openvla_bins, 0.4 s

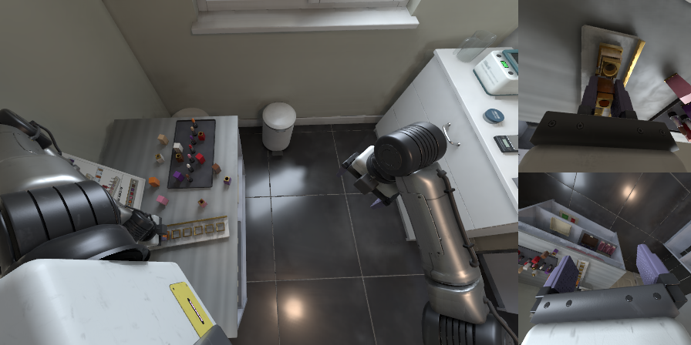R 241 31 504, 0 40 92, 65 70 -30, 94. L -358 226 773, 0 40 92, -16 -90 39, 24. Base. Camera 857, 0 -40 -92

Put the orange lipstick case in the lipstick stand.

128 128 128 128 128 128 255 128 131 135 128 128 128 37 128 128 128
